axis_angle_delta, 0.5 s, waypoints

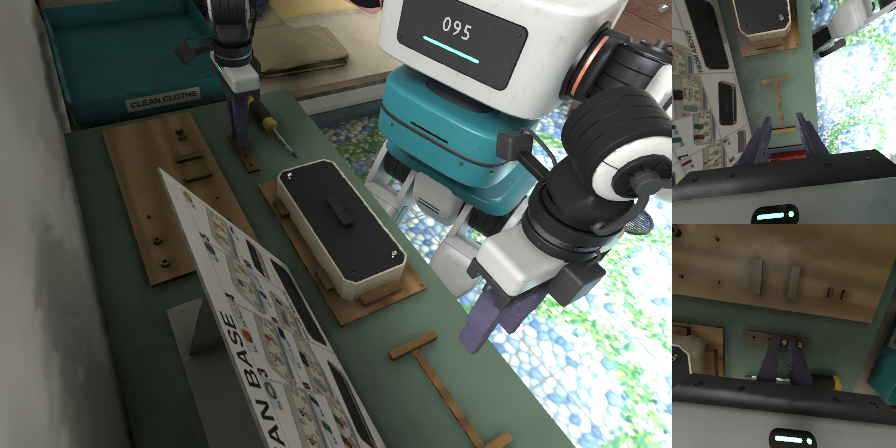R 327 -307 25, 0 0 -100, -33 -94 0, 16. L 443 281 154, 0 0 -100, -94 33 0, 45. Base. Camera 765 289 583, -54 -40 -74, -67 74 9

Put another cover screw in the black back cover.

right position: 0.0 0.0 -1.2; rotation: 0.05 -1.00 -0.08 0.1
left position: 0.0 0.0 0.0
